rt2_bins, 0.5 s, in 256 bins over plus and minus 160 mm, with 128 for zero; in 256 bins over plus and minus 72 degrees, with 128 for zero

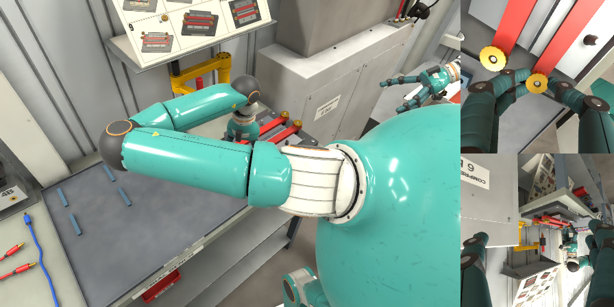R 397 -284 151, 26 79 -56, -95 31 0, 126, tips 0 -75 146, 12 74 147, -12 74 147. L 363 239 71, 0 0 -100, -62 -78 0, 20, tips 0 21 145, 12 -17 146, -12 -17 147. Base. Camera -146 431 683, 64 -20 -74, -29 -96 0

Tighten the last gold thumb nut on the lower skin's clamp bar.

0 128 128 128 128 128 128 0 128 128 128 128 128 128 128 128 128 128 128 128 127 128 31 244 128 128 128 128 128 128 128 128 128 128 128 128
